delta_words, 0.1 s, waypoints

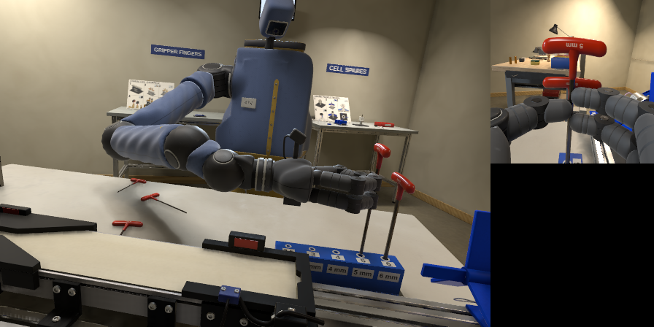R 236 147 487, 99 -1 -11, -11 0 -99, 0, tips 0 -12 158, 15 8 160, -15 8 160. Base. Camera 1087, 2 25 97, 100 -8 0

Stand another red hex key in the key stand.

R down 4 tipaway 0t500504498i500495497m500496498 B500500500
